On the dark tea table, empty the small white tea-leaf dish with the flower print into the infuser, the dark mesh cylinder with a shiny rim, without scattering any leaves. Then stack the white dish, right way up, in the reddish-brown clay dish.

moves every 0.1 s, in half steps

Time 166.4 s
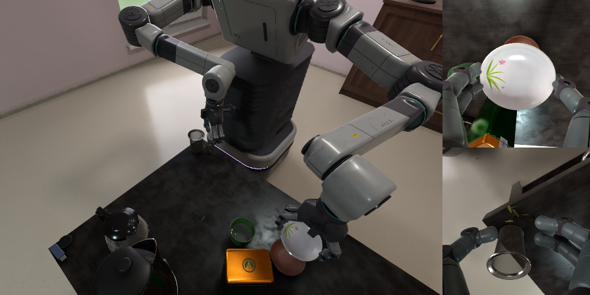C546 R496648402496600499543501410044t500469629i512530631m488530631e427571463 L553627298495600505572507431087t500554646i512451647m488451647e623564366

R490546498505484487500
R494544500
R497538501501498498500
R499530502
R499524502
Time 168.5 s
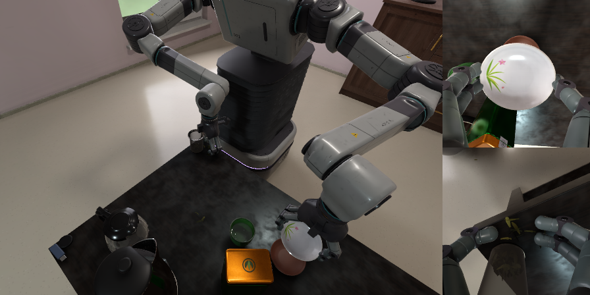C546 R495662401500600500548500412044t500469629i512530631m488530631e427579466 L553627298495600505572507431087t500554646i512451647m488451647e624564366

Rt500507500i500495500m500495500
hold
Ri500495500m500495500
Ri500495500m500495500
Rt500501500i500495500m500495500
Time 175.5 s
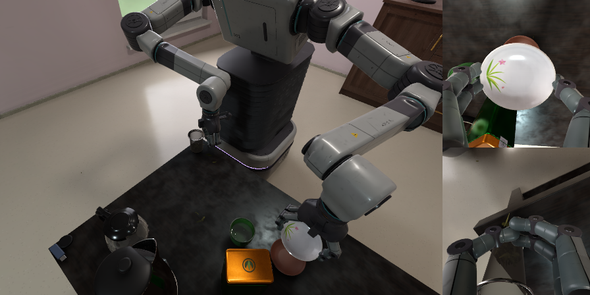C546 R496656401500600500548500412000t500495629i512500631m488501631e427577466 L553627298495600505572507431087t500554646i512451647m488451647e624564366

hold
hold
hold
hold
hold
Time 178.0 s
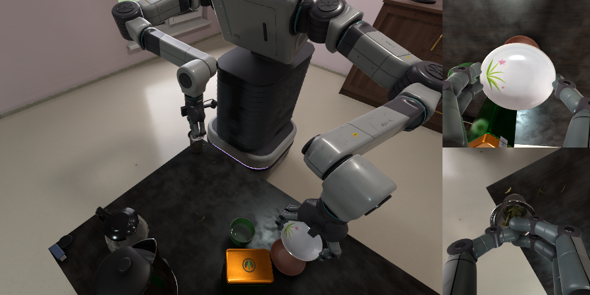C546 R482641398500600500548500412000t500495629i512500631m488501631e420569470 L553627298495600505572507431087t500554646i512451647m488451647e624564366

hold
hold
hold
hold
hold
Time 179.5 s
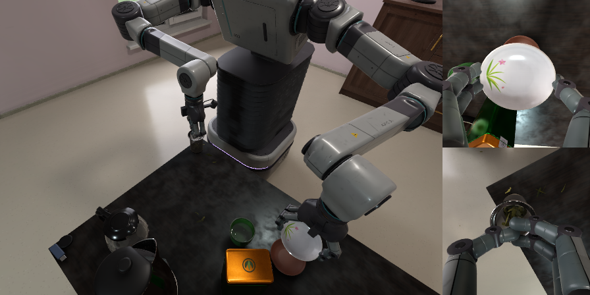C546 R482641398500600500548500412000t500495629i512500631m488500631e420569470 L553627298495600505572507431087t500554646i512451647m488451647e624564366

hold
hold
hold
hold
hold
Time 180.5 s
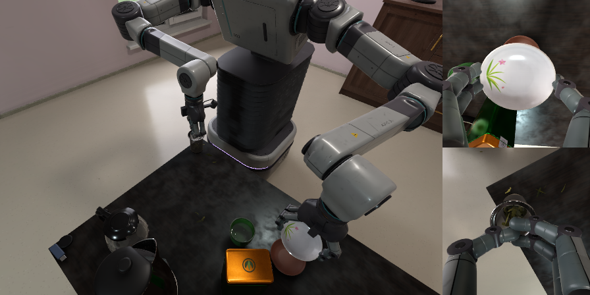C546 R482641398500600500548500412000t500495629i512500631m488500631e420569470 L553627298495600505572507431087t500554646i512451647m488451647e624564366

hold
hold
hold
Rt500502498i500498498m500498498
Rt500495500i500506500m500506500
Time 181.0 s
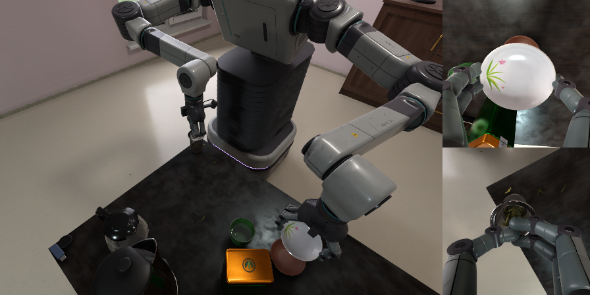C546 R482641398500600500548500412000t500495629i512500631m488500631e420569470 L553627298495600505572507431087t500554646i512451647m488451647e624564366

Rt500487502i500514500m500514500
Rt500483501i500516500m500519500
Ri500516500m500516500
Rm500510500
hold
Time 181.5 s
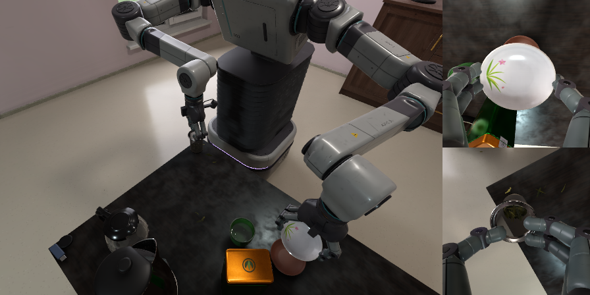C546 R482641398500600500548500412023t500479630i512518631m488519631e420569470 L553627298495600505572507431087t500554646i512451647m488451647e624564366

hold
hold
hold
hold
hold
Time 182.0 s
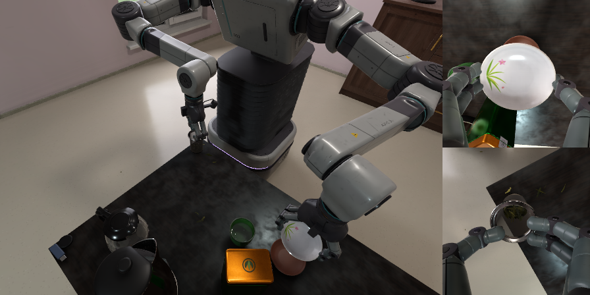C546 R482641398500600500548500412026t500478630i512521631m488521631e420569470 L553627298495600505572507431087t500554646i512451647m488451647e624564366

hold
hold
hold
hold
hold
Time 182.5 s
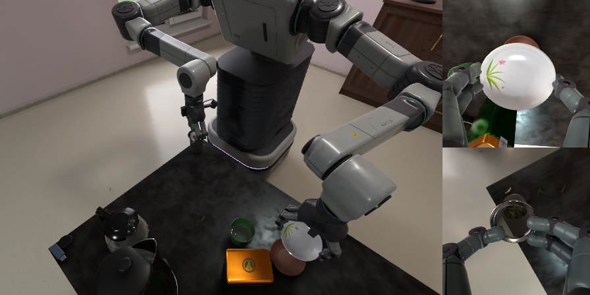C546 R482641398500600500548500412026t500478630i512521631m488521631e420569470 L553627298495600505572507431087t500554646i512451647m488451647e624564366

hold
hold
hold
hold
hold
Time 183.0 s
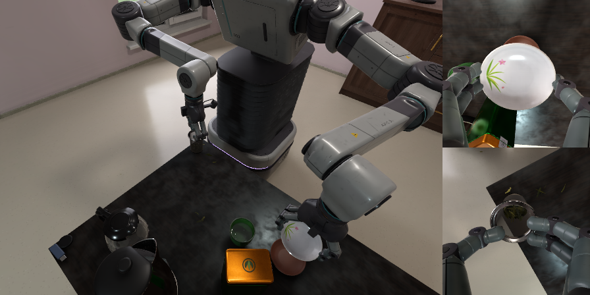C546 R482641398500600500548500412026t500478630i512521631m488521631e420569470 L553627298495600505572507431087t500554646i512451647m488451647e624564366

hold
hold
hold
hold
hold
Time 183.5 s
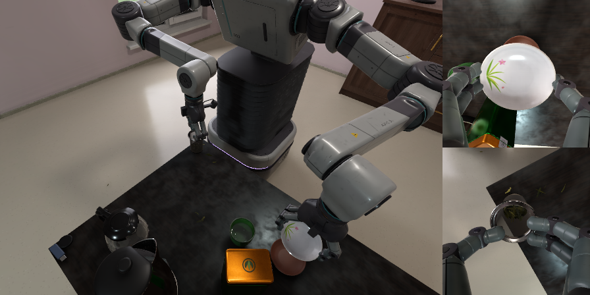C546 R482641398500600500548500412026t500478630i512521631m488521631e420569470 L553627298495600505572507431087t500554646i512451647m488451647e624564366

hold
hold
hold
hold
hold
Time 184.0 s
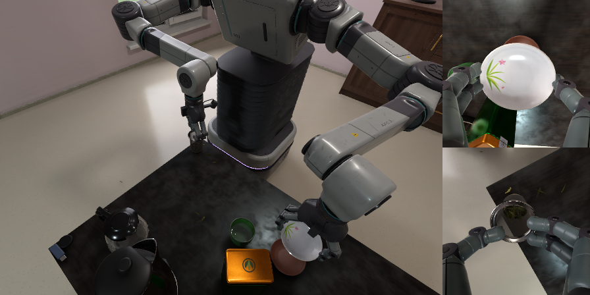C546 R482641398500600500548500412026t500478630i512521631m488521631e420569470 L553627298495600505572507431087t500554646i512451647m488451647e624564366

hold
hold
hold
hold
hold
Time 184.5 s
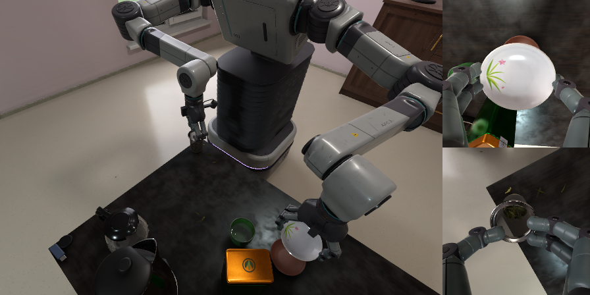C546 R482641398500600500548500412026t500478630i512521631m488521631e420569470 L553627298495600505572507431087t500554646i512451647m488451647e624564366

hold
hold
hold
hold
hold
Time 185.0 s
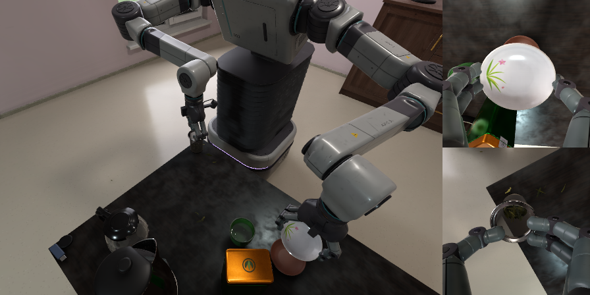C546 R482641398500600500548500412026t500478630i512521631m488521631e420569470 L553627298495600505572507431087t500554646i512451647m488451647e624564366

hold
hold
hold
hold
hold
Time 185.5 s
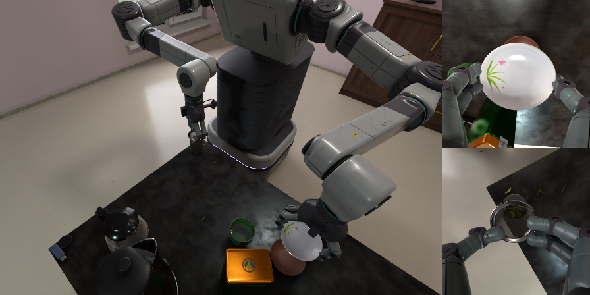C546 R482641398500600500548500412026t500478630i512521631m488521631e420569470 L553627298495600505572507431087t500554646i512451647m488451647e624564366

R510490497500510500500t500499500i500502500m500502500e508496490
R520486490500520500500t500497500i500503500m500503500e515496482
R531482484500530500500i500503500m500503500e525500473
R537486479500536500500e530508470
R542490477498540499500e533510467
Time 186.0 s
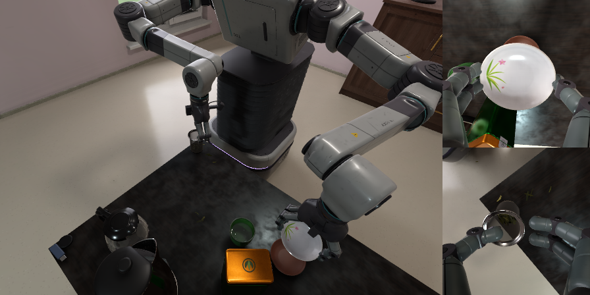C546 R488638395500600501530501405031t500475630i512523631m488523631e424569466 L553627298495600505572507431087t500554646i512451647m488451647e624564366

R542494477498542499500
R537506479500542500500
R529520485500538500500
R514544497500526500500
R501560504498514499500
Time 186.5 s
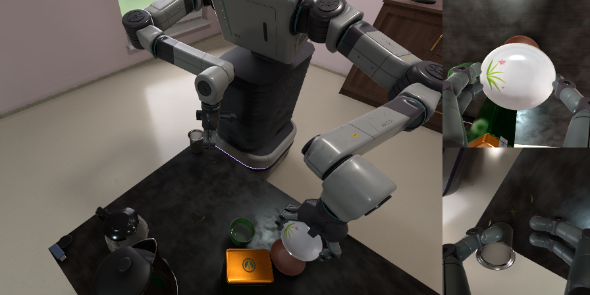C546 R496643390500600501498501400032t500475630i512524631m488524631e431573460 L553627298495600505572507431087t500554646i512451647m488451647e624564366

R491566507e506530506
R492564505e507526505
R496550505
R499540504
R499528502
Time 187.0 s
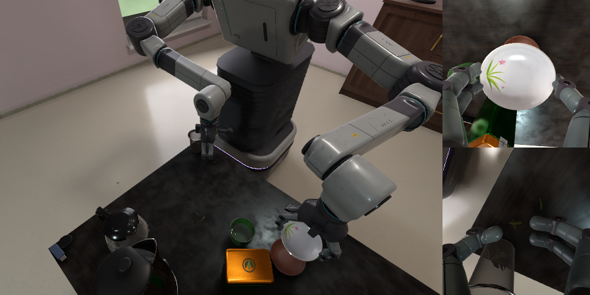C546 R495658391500600500495500400032t500475630i512524631m488524631e432580462 L553627298495600505572507431087t500554646i512451647m488451647e624564366

R499520502
R499510502
hold
hold
hold
hold
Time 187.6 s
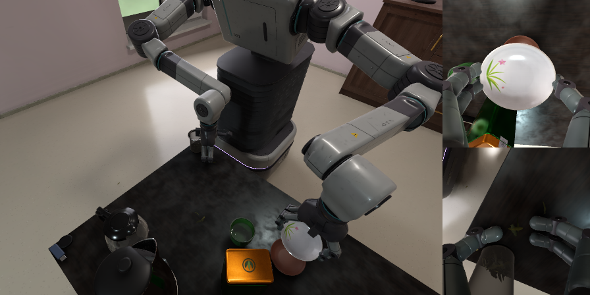C546 R495661391500600500496500400032t500475630i512524631m488524631e433581462 L553627298495600505572507431087t500554646i512451647m488451647e624564366

R499498502
R499500502
R499502502
Rt500507500i500495500m500495500
hold
R501498503i500495500m500495500
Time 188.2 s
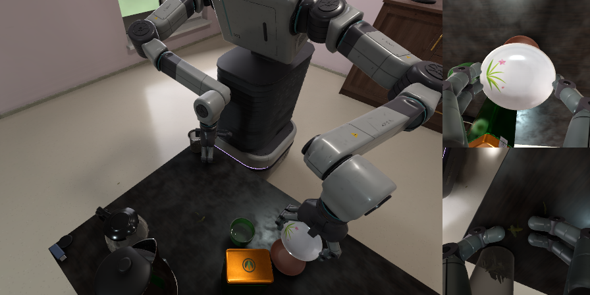C546 R495662391500600500496500400025t500479630i512521631m488521631e433582462 L553627298495600505572507431087t500554646i512451647m488451647e624564366

Ri500495500m500495500
R499500502t500502500i500495500m500495500
R499502502i500495500m500495500
Rt500503500i500495500m500495500
Rt500503500i500495500m500495500
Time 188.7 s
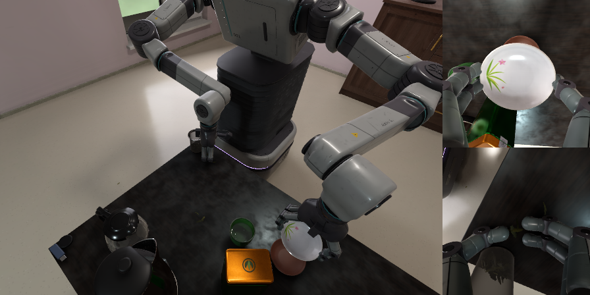C546 R495662391500600500496500400014t500483629i512514631m488514630e433582462 L553627298495600505572507431087t500554646i512451647m488451647e624564366

Rt500503500i500495500m500495500
Rt500503500i500495500m500495500
Rt500504500i500495500m500495500
Ri500495500m500496500
Rt500504500i500495500m500496500
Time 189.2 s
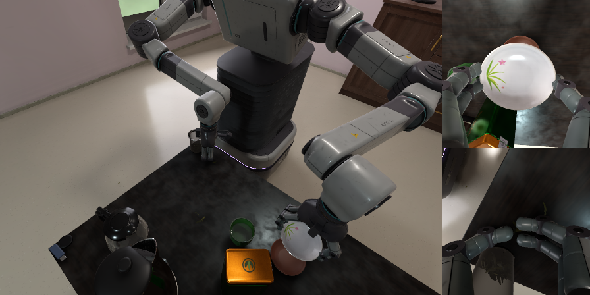C546 R495662391500600500496500400002t500488629i512507630m488507630e433582462 L553627298495600505572507431087t500554646i512451647m488451647e623564366

Rt500504501i500496501m500496501
R499494502t500504501i500496501m500496501
R499486504t500504501i500496501m500496501
R499476504499502502500t500504500m500496500
R501468503t500505499
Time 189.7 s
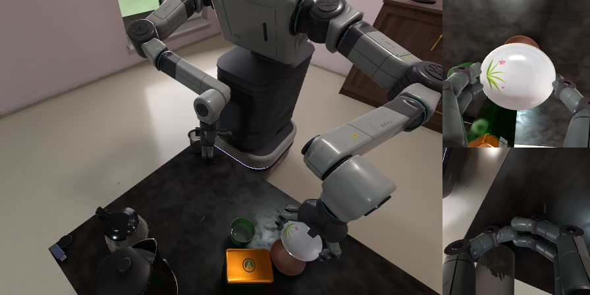C546 R495660391500600500495500400000t500493630i512502632m488502631e432581462 L553627298495600505572507431087t500554646i512451647m488451647e624564366

R502464501t500505499i500498499
R502458501t500505499
R502448501t500502498i500497498m500497498
R503438499t500504496i500495497m500495497
R503430499e497468490
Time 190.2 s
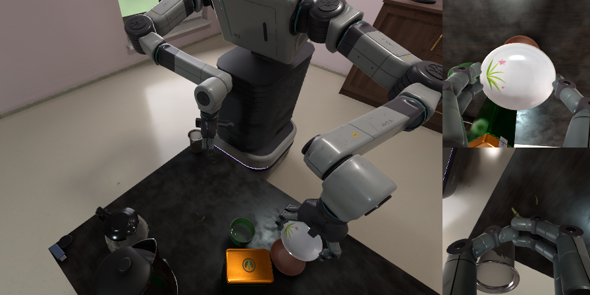C546 R495649391500600500495500400000t500494630i512502632m488502631e431577462 L553627298495600505572507431087t500554646i512451647m488451647e624564366

R502426501t500504497e495464490
R491436507
R469460521
R450482533
R442494538
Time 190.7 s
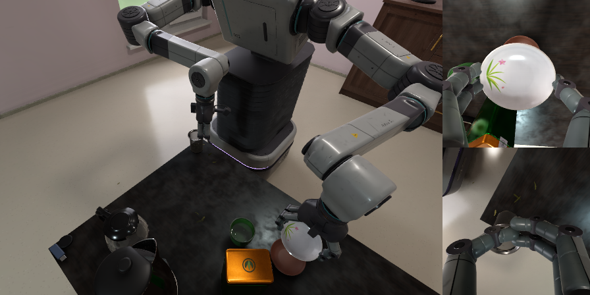C546 R490637394500600500495500400000t500494630i512501631m488501631e425571465 L553627298495600505572507431087t500554646i512451647m488451647e624564366

R449506535
R467524522
R485530512
R496516505
hold
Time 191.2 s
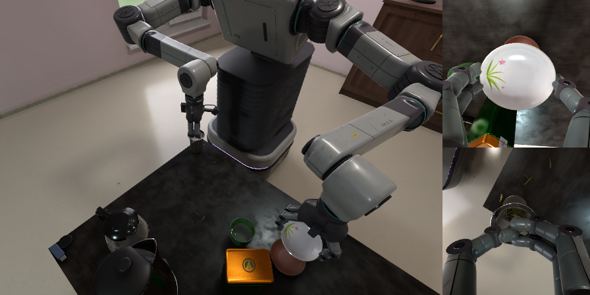C546 R483641398500600500495500400000t500494630i512501631m488501631e420573472 L553627298495600505572507431087t500554646i512451647m488451647e624564366

hold
hold
R499498502
hold
hold
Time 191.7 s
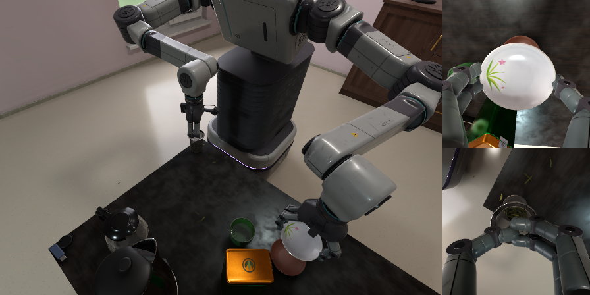C546 R482641398500600500495500400000t500494630i512501631m488501631e420573472 L553627298495600505572507431087t500554646i512451647m488451647e624564366

hold
hold
hold
hold
hold
hold
